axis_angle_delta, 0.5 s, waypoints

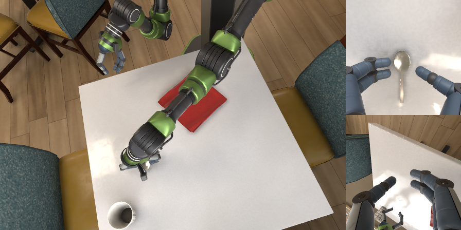R 573 -205 96, 46 0 -89, -83 34 -44, 26, tips 0 -23 146, 12 21 147, -12 21 147. L 825 83 15, -2 1 -100, 75 -66 -2, 41, tips 0 30 129, 12 -29 130, -12 -29 131. Camera 886 342 879, -29 -27 -92, -48 87 -10

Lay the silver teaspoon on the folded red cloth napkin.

right position: 0.0 0.0 0.0; thumb: 0.0 0.0 0.0; index: 0.0 0.1 0.0; middle: 0.0 0.0 0.0
left position: 0.1 0.4 -0.3; rotation: 0.00 -0.03 1.00 2.0; gripper: 4.1; thumb: 0.0 0.0 0.0; index: 0.0 -0.1 -0.1; middle: 0.0 0.0 0.0
